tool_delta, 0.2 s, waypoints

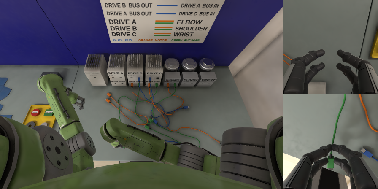R -112 746 100, 0 100 -2, 90 1 44, 0, tips 18 -1 147, 18 8 146, -18 13 146, -18 -13 146. L -395 702 298, 0 100 2, -100 0 0, 28, tips 19 22 147, 18 -22 147, -18 -22 147, -18 23 147. Base. Head 0 62. Camera 1646, 0 88 47, 100 0 0

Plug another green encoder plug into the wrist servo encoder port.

R529524463500500514500t500533475i500456466m500457470r500542470 L500500500500500500501t500500500i500501500m500500500r500500500 B500500500
